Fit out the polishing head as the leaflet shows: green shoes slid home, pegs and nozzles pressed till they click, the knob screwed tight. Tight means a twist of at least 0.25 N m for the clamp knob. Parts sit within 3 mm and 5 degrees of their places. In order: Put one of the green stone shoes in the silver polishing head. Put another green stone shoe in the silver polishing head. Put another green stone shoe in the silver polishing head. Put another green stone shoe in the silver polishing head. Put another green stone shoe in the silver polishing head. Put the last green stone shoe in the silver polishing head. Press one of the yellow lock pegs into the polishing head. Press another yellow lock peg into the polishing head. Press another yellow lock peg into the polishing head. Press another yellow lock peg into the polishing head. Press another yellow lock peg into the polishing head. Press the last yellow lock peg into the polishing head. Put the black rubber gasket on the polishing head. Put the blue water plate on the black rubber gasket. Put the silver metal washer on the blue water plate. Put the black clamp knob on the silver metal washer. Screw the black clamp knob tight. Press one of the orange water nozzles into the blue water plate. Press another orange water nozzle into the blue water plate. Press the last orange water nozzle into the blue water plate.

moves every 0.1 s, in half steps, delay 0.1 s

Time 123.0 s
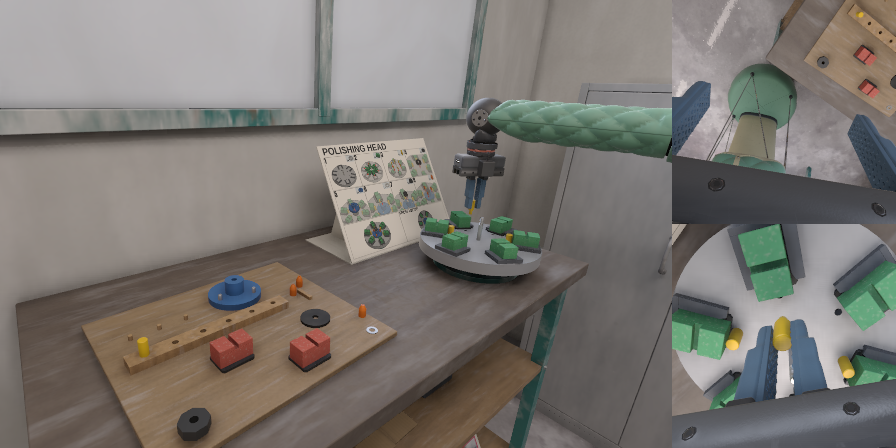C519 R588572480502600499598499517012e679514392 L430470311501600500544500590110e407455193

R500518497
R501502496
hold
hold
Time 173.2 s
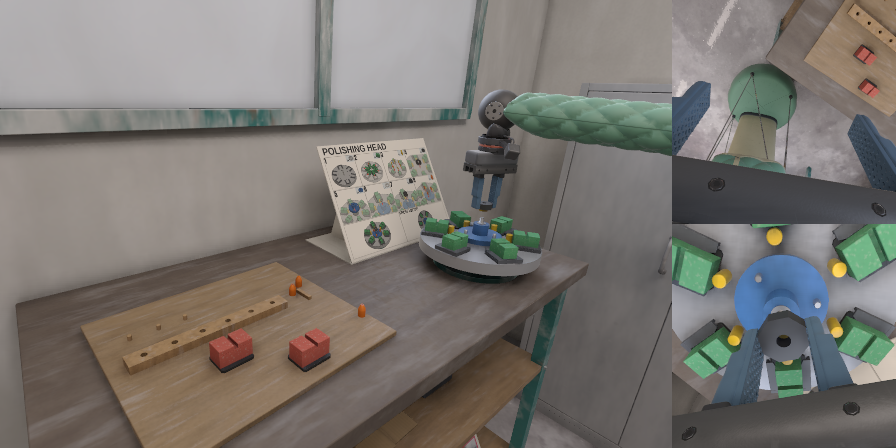C519 R590565468500600501405500470034e686513385 L431470311501600500544500590110e407454193

hold
hold
hold
R500502497e492514509
R501506499
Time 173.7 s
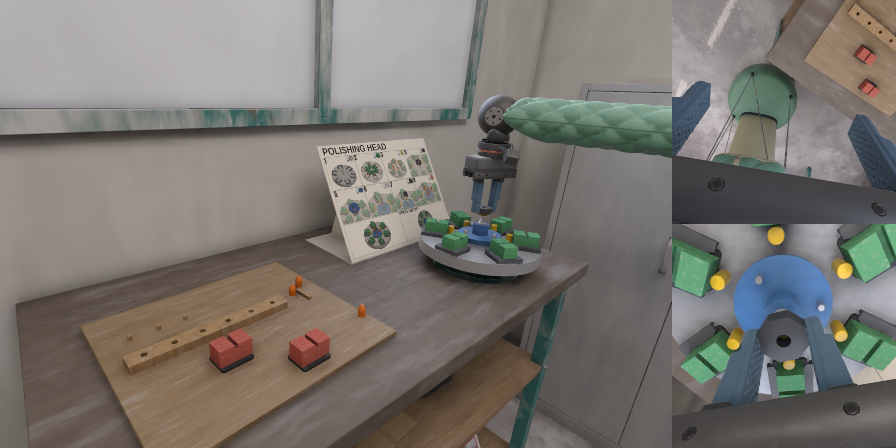C519 R590566468499600501405500470034e686514385 L431470311500600500544500590110e407454193

R501510499
R500510497
R501506496
hold
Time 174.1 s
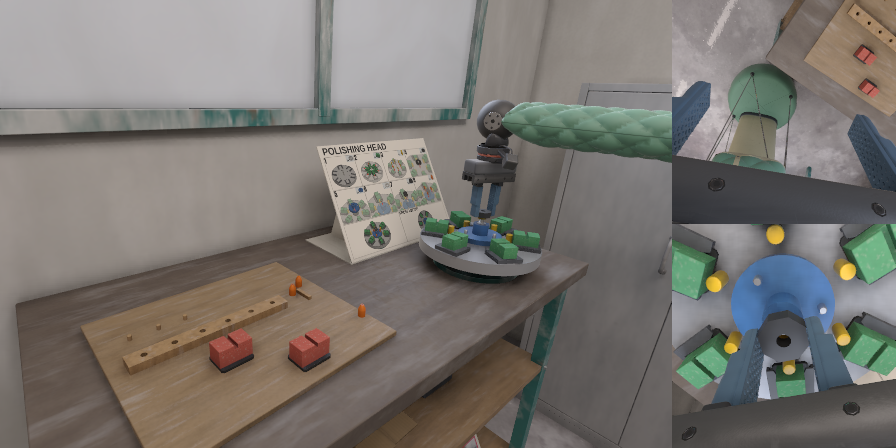C519 R590569468500600501405500470034e686515385 L431470311501600499544500590110e407455193

hold
hold
R500500497
R500504497500504500500
R501504496500522500500
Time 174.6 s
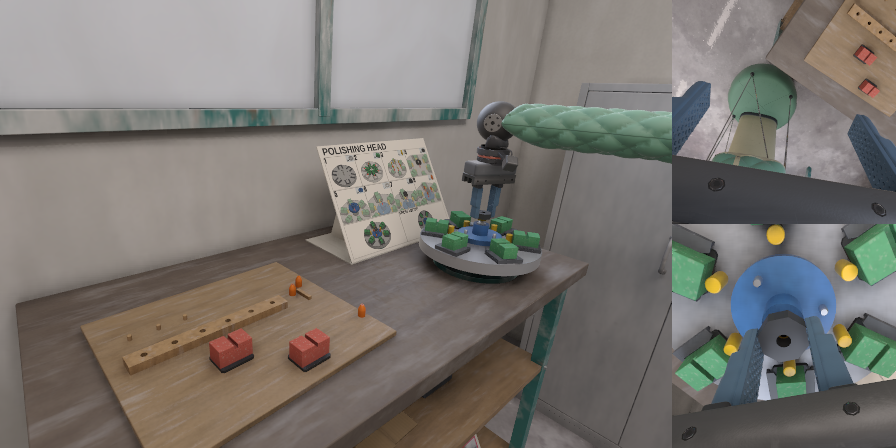C519 R590570468500600501405500470034e686515385 L431470311501600500544500590110e407455193

R500502494500548500500
R500502494500576500500e495504509
R500502494500598500500
R500502494500608500500e495504509
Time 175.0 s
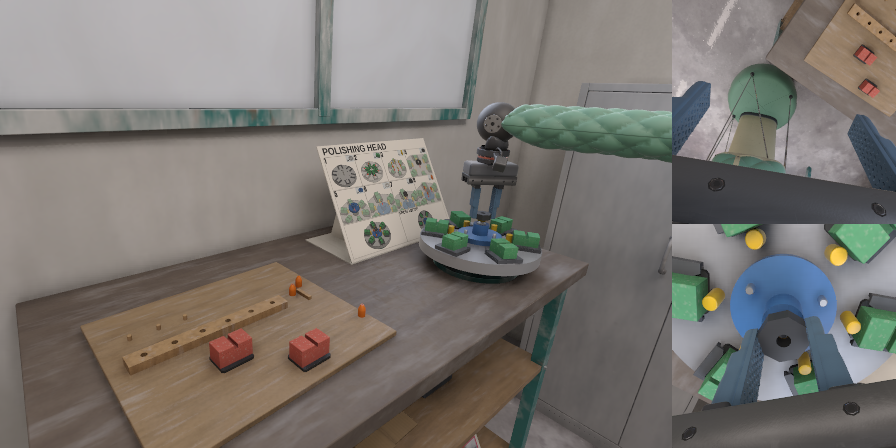C519 R591570468500600501401500513034e686514385 L431470311501600500544500590110e407455194

R498500496500608500500
R498500496500610500500e493502510
R498502496500610500500
R498502496500608500500e495502509
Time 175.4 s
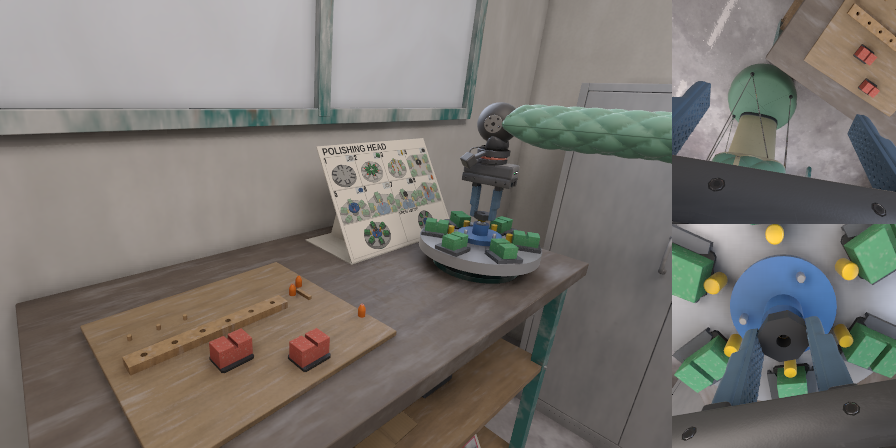C519 R591570467501600501442500582034e686514385 L431470311500600500544500590110e407455194

R498502496500608500500
R498502496500612500500e493504510
R499502499500608500500
R499502499500610500500e493502510
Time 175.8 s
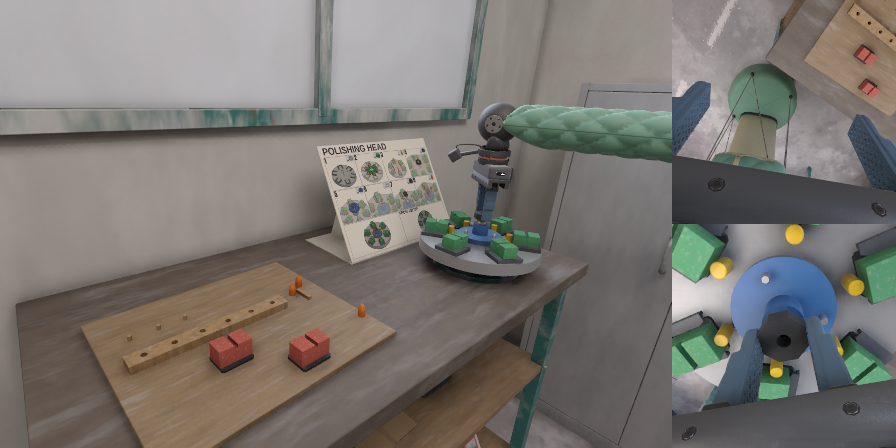C519 R591570467502600500522500598034e686515384 L431470311501600500544500590110e407455194

R499502499500608500500
R499502499500610500500e493502510
R499502499500610500500
R499502499500608500500e493502510
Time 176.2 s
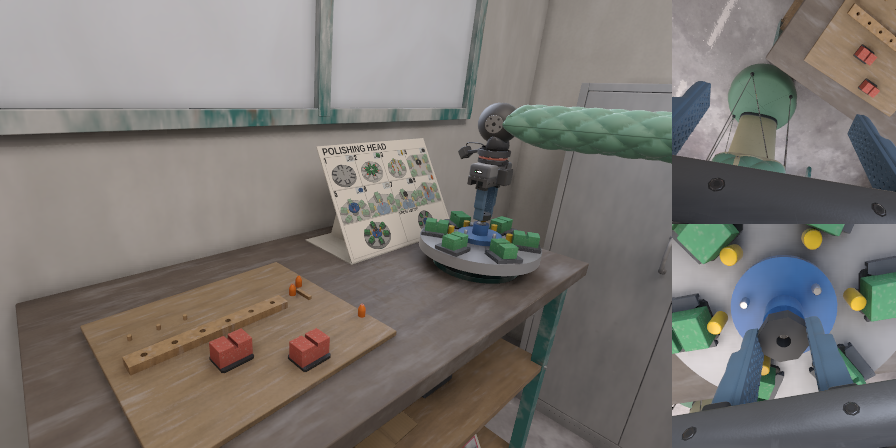C519 R590570466501600499586500550034e686515384 L431470311501600500544500590110e407455194

R500502500500608500500
R500502500500610500500e493502510
R500502500500608500500
R500502500500608500500e493502510
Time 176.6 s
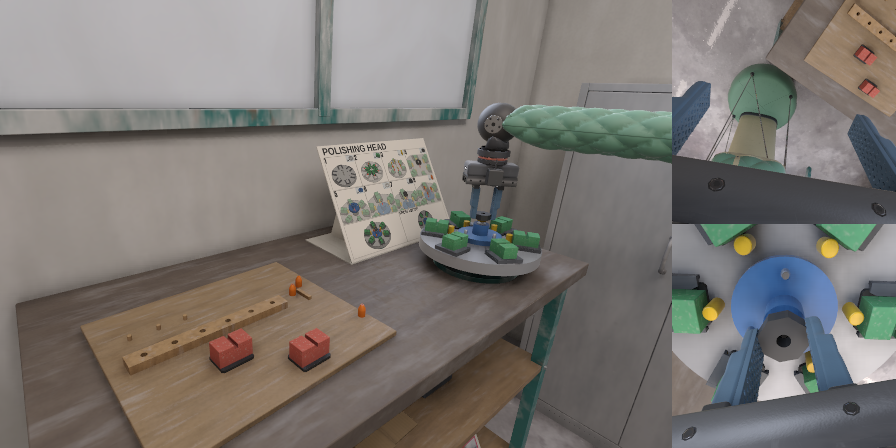C519 R590570466500600498596500471034e686515384 L430470311501600500544500590110e407455194

R500502500500608500500
R500502500500612500500e493502510
R501502499500608500500
R501502499500608500500e493502510
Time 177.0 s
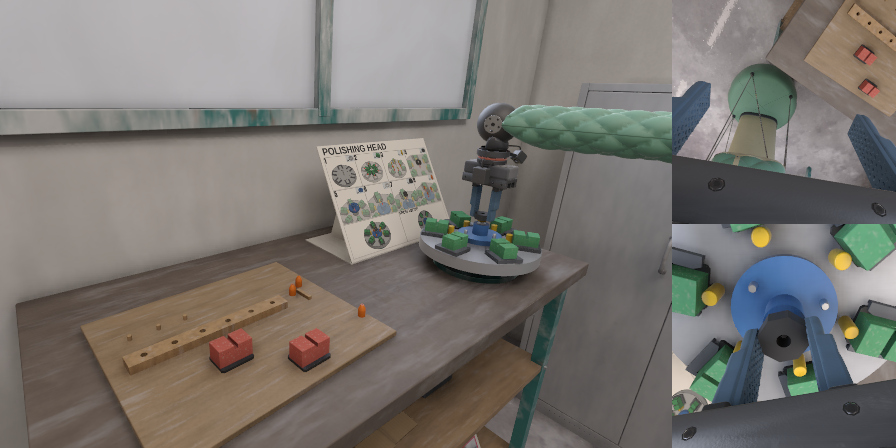C519 R589570467499600499543499410034e686515385 L431470311501600500544500590110e407455194

R501500499500604500500
R501500499500588500500
R500500497500562500500e493502510
R500500497500534500500
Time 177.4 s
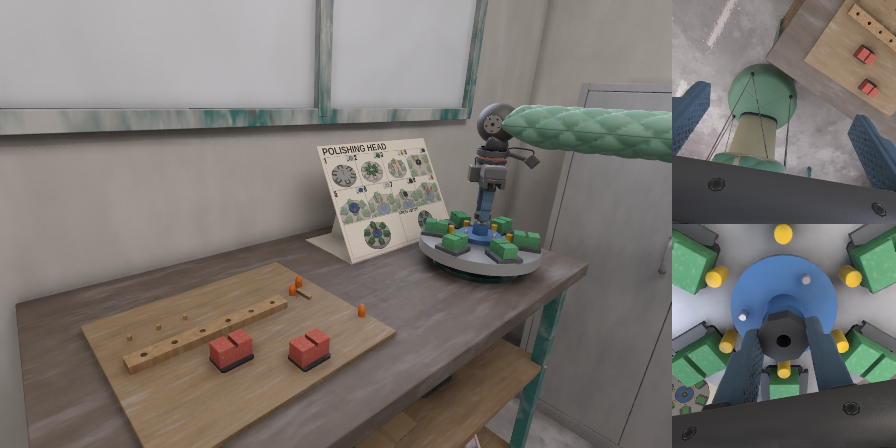C519 R589570468498600500475500403034e686514385 L431470311501600500544500590110e407455194

R500500497500512500500
hold
hold
R500496497
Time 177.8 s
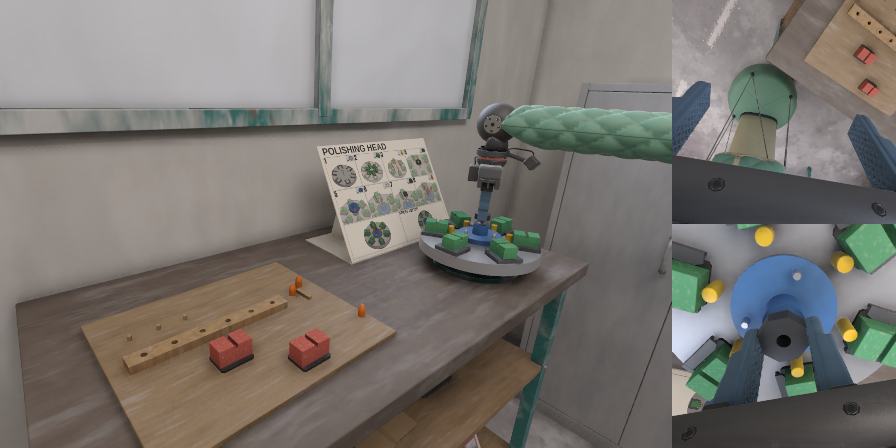C519 R589570468498600500466500406034e686515385 L431470311501600499544500590110e407455194

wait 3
R500496497500500500514
R500496497500500500512
hold
hold
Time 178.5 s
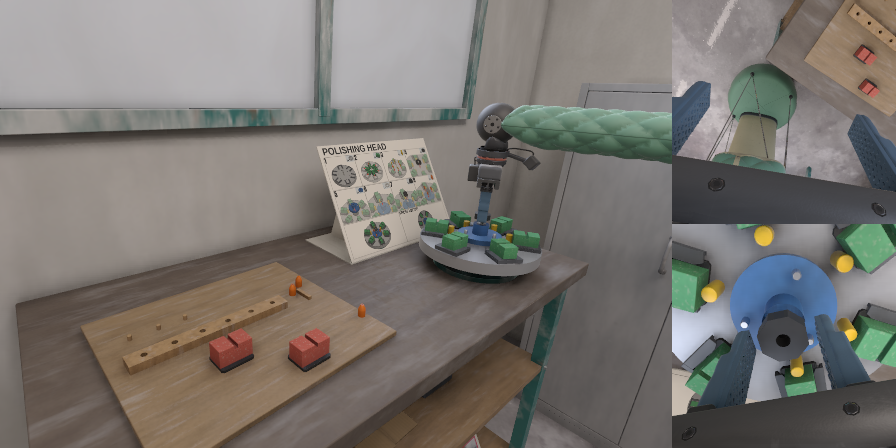C519 R589570468498600500466500406046e686515385 L431470311501600500544500590110e407455193

R503496497500498500500
R503498497500478500500
R503500497500452500500
R501500496500424500500e495504509
